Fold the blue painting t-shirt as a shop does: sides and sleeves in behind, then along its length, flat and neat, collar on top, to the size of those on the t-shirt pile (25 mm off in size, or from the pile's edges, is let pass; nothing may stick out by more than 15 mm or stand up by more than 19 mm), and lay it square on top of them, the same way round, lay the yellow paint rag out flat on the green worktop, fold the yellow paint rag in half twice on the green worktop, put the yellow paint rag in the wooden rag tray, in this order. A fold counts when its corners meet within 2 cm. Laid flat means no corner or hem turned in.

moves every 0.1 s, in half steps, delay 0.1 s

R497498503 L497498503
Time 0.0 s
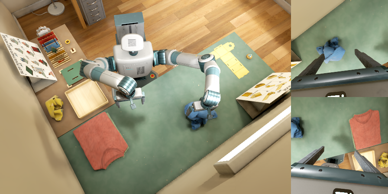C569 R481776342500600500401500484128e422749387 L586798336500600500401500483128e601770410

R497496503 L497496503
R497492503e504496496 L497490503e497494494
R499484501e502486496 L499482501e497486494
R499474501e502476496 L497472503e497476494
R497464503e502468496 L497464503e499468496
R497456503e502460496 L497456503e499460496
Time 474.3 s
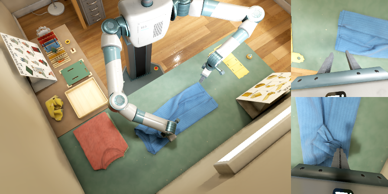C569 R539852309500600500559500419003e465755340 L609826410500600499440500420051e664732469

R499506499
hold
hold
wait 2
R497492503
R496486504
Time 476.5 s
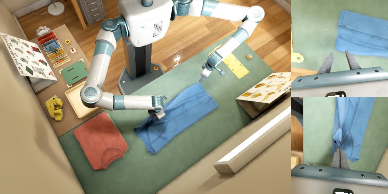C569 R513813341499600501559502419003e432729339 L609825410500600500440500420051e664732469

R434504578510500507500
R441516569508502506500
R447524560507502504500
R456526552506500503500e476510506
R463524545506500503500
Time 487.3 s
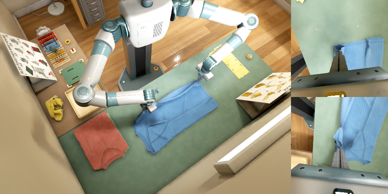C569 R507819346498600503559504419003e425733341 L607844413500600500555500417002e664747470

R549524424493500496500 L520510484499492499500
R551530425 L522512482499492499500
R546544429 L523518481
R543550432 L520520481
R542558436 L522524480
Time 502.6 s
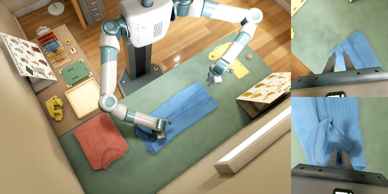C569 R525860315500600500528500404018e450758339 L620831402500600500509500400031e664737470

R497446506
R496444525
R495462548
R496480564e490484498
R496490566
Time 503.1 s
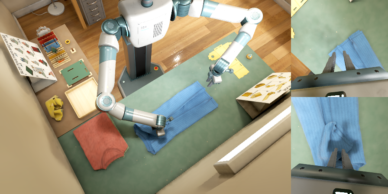C569 R524851322500600499528499404018e446753339 L620831402500600500509500400031e664737470

R498508548
R499528525
R497544508
R497548500
R497534500
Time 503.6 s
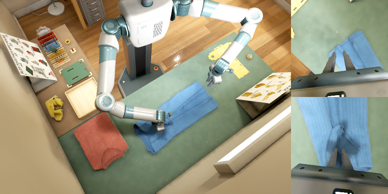C569 R524857327500600500528500404018e447756339 L620831402500600500509500400031e664737470

R497512500
R499476501
R500448503
R514448512
R526464525
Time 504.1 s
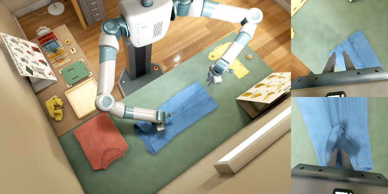C569 R525853327500600500528500404018e446754339 L620831402500600500509500400031e664737470

R538480535e540490496
R538488538
R527508529
R514526517
R503544509
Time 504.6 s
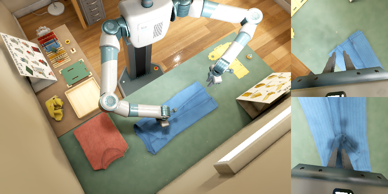C569 R532853333500600500528500404018e452754338 L620831402500600500509500400031e664738470

R500548506
R498534504
R498516504500500500500
hold
hold
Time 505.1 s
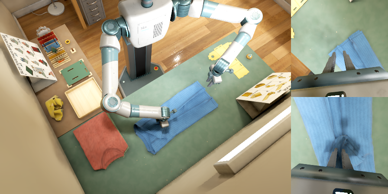C569 R532859334500600500528500404018e454758339 L620831402500600500509500400031e664738470

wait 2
R497472500
R499446499
R512420495
R526414492e521452494
R539412491
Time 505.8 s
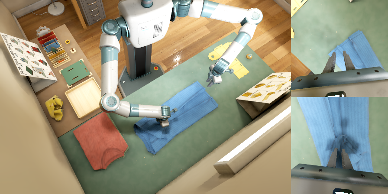C569 R533851333500600500528500404018e453752338 L620831402500600500509500400031e664738470

R546414490
R546414493
R543418496
R530440497
hold
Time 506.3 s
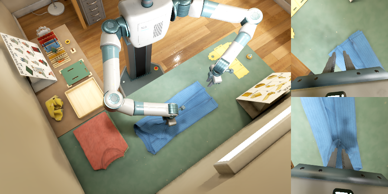C569 R543833331500600500528500404018e460743338 L620831402500600500509500400031e664737470

hold
hold
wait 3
L496498501
L492498500 B501502500
L487498501 B502504500
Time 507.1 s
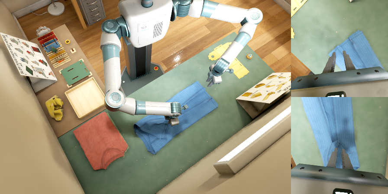C569 R544831331500600500528500404018e461743338 L620831402500600500509500400031e664738470

R499498501 L484498501 B503506500
L480498502 B504508500
L474498502 B505509500
L472498502 B505510500
L467498503 B505511500
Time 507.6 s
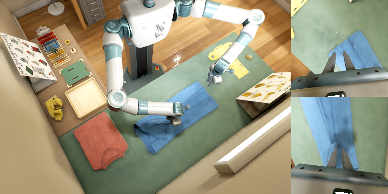C569 R548831331500600500528500404018e466743338 L621831402500600500509500400031e669738467

L465498503 B506513500
L462498503e491496470 B507513500
L463498502 B507514500
L459498500 B507514500
L458498501 B508515500
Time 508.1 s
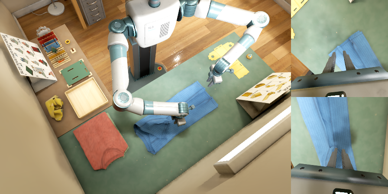C569 R556831331500600500528500404018e474743337 L621830402500600500509500400031e675737462

L456498503 B508515500
L458498501 B507515500
L459498503 B507514500
L459498503 B507513500
L460498501 B507513500
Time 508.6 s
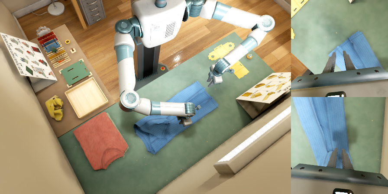C569 R565830330500600500528500404018e483742337 L621830402500600500509500400031e681738456

L463498502 B506512500
L466498502 B505511500
L470498503 B505510501
L473498503 B504509500
L477498502 B504507500
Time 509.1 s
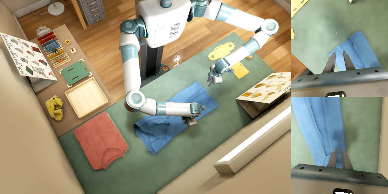C569 R572830330500600500528500404018e489742337 L621830402500600500509500400031e686739451

L482498501 B503505500
L486498500 B502504500
L490498501
hold
hold
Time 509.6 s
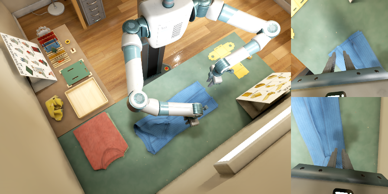C569 R574831330500600500528500404018e491742337 L621831402500600500509500400031e687740449

hold
hold
hold
hold
R501498504500502500500 L497498503500502500500
R507500507500504500503 L496500504500504500504
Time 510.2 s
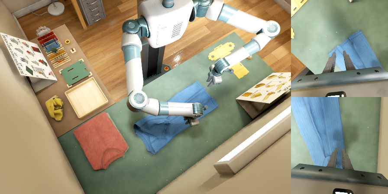C569 R574831330500600500528500404018e491743337 L620831402500600500509500400031e687740449

R516500515500510500500 L496502507500508500500
R528500521500514500506 L495506510500512500500
R541500530500522500500 L492508512500518500500
R552502539500526500505 L491510514500524500503
R565504546500534500500 L489510518500530500500
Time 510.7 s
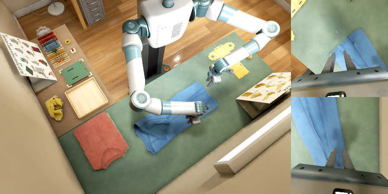C569 R581831335500600500516500401029e498744338 L619832403500600500499500400038e687741449

R575506551499538499505e579510517 L488512519500534500503
R583506557499542499500 L485514525500538500500
R588504560499544499506 L484516526500540500503
R591504563500546500500 L484516526500540500500
R591504563500546500505e596512536 L484516523500540500504
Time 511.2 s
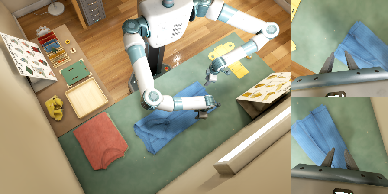C569 R597832345500600500488500401040e516746342 L617835408500600500474500403044e687742449

R591504563500546500500 L484516523500540500500e495506491
R588504560499546499505 L485518522500540500503
R583506557499546499500 L485518519500540500500
R575514554499544499500 L487520518500538500500
R566520548499540499500 L487520515500534500500
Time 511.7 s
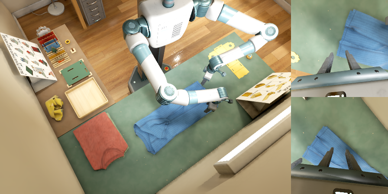C569 R616834358499600500455500411050e535749351 L614839412500600500447500415051e686744447

R559526540500534497500 L490522512500528500500
R551530534500530497500 L491524511501526499500
R546534531501530499500 L493524507500524500500
R543536531500530500500 L494524505499524499500
R543534528499530499500e551524546 L494524505499524499500
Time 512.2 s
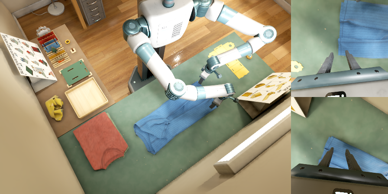C569 R629841366500600501434500425050e547755361 L613845414500600500430500429051e685747446

R540534528499526499500 L494522505500522500500
R536530524499524499500 L493520507500520500500e495504491
R529526519499522499500 L494516505500518500500
R523522516499518499500 L496514504500514500500
R519518512499516499500 L496512504500512500500
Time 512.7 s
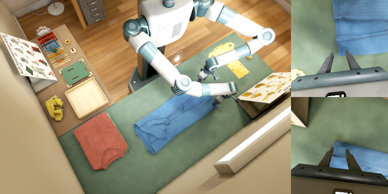C569 R637848371499600500421500439050e555759369 L612849415500600500420500441051e684749444

R515514510499512499500 L497508503500510500500
R510510507500508500500 L497506503
R504506504 L499502501500504500500
R500502503500502500500
R499500501
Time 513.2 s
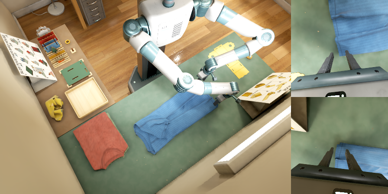C569 R640851372499600500417500445050e558761373 L612851416500600500416500445051e684749444

hold
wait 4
R496496501
hold
hold
hold
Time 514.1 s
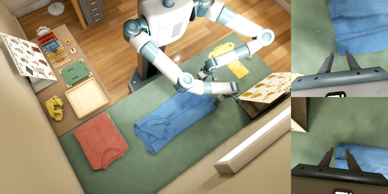C569 R640851372499600500416500445050e558761373 L612851416500600500416500445051e684749444

R499512501 L496516501
R503528503 L496532501
R505540506 L496544501
R505542506 L499544501
R501534504 L500534500
R497526503 L499524501
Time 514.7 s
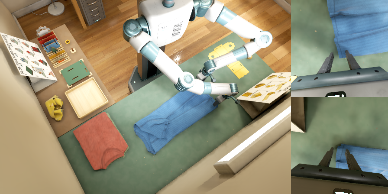C569 R642858373499600500416500445050e560766377 L612859416500600500416500445051e683755444

R496518501 L497516500
R496514501 L497514500
L497510500
R496504501499500499493 L497504500499500499493
R494500500 L494502500
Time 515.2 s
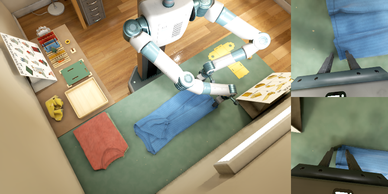C569 R642862373499600500417500445050e561768378 L612862415499600500416499445048e682757444

R492500497501500499492 L493502498501500499492
R490500495 L492502497
R490500495500500500493 L492502497501500499493
R489500497 L490502495
R489500497500500500493 L492502497500500500493
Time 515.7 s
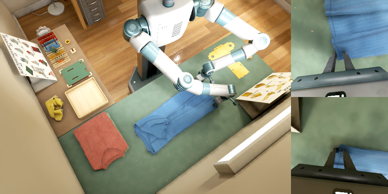C569 R641862372500600500417500445029e559768377 L611862415500600500416500445028e681757443

R487500495 L490502495500500500500
R487500495500500500493 L492502497500500500493
R489500497 L489502497
R490500495500500500494 L492502497501500499494
R489500494 L489502497
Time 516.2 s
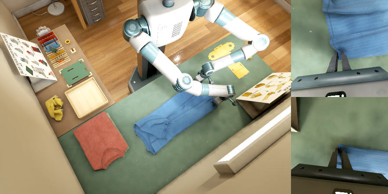C569 R639862371500600500417500445008e558768375 L609862414500600500416499445008e680758441

R489500494500502500495 L492502497
R487500495 L489504497500500500500
R489500497 L490504498
R492500497500500500500
L494502500
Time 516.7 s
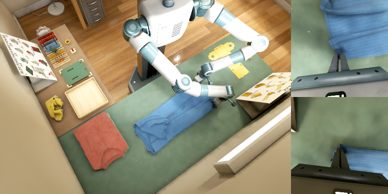C569 R637862370500600500416500446003e556768373 L608862413500600500416500445008e679758440

hold
hold
hold
R493496498 L494498500
R492490497e499490493 L493492498e497492491
R489478494500498500500 L489480497500498500495
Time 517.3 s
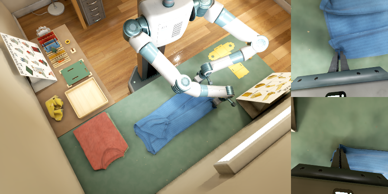C569 R637862370500600500416500445003e556768372 L607862413500600500416500445008e679758439

R485464490 L483468494
R476448486500496500500 L478450491
R469434485 L472436485500496500500
R461420479 L461422476
R454410472e457444448 L451414471e472446449
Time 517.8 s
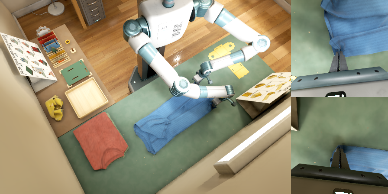C569 R632851367500600499417500444003e550760364 L603851410500600500418499443004e677752435

R446406466 L445408464
R443404463 L440408463
R439406461 L439408461
R436410461501498501500 L436410461
R436412461e441444460 L438412460
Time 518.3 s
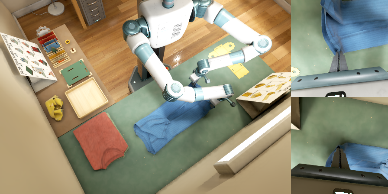C569 R621831359500600499418500443003e537748352 L591832402500600500418500443004e669739422

R439414461 L439412458
R441416460 L439414458
R439418458 L439416461
R436418458 L436422461e445444458
R438420460 L438426460
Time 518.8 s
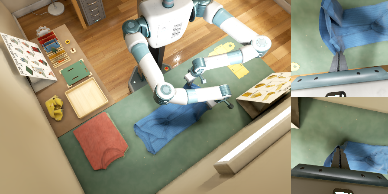C569 R608813349500600500418500443003e523736345 L578814393500600500418500443004e658727412

R443428463 L442432464
R453438467 L450440470
R461450473 L460450477
R471458481 L470460482
R479472487 L481470488
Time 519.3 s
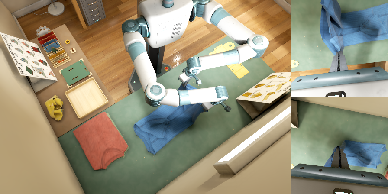C569 R598801342500600500418500443003e513729341 L568801386500600500418500443004e648719407

R486482491 L488480492
R492490497 L493488496
hold
hold
hold
hold
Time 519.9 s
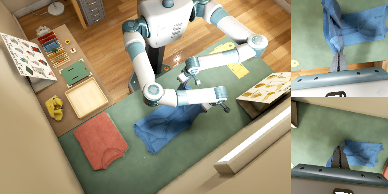C569 R596798341500600500418500443003e511728341 L566799384500600500418500443004e647717406

hold
R500498503 L498500504
R501498504
hold
L500498503
hold
L500498503
hold
B500499500
B501492500
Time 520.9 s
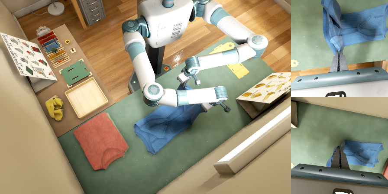C569 R596798341500600500418500443003e511728341 L566799385500600500418500443004e647717406

B503479500
B505464501
B507452501
B508444500
B508441500
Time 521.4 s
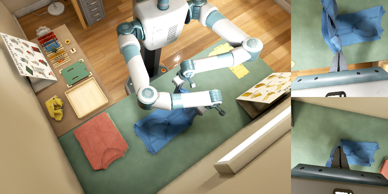C569 R580798330500600500418500443003e494728330 L549799373499600500418500443004e630717395

B507444500
B506452501
B505463500
R507498507 B503477500
hold
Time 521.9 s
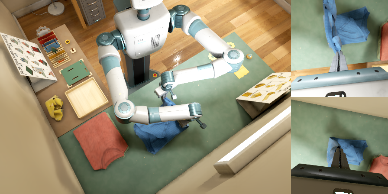C569 R560798318500600500418500443003e476728317 L530799361500600500418500443004e611717383

hold
hold
hold
hold
hold
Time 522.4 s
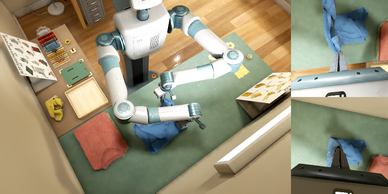C569 R561798318499600500418499443003e476728317 L531799361499600500418499443004e611717383

hold
hold
hold
hold
hold
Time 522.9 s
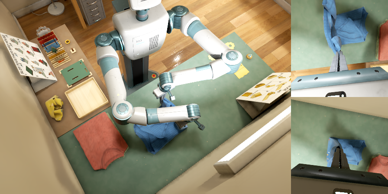C569 R560798318500600500418500443003e475728317 L530799361500600500418500443004e611717383

hold
hold
hold
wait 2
R496502498 L497502500
R492506497 L493506498
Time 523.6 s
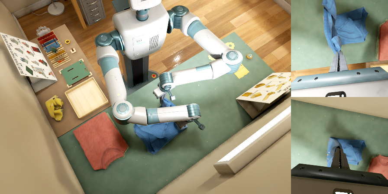C569 R560799318500600500418500443003e475728317 L530799361500600500418500443004e611717383

R486514491 L486514494
R481520485 L476522489
R475530476 L467532485
R469540469 L458540479
R462550465 L451548474500498500500
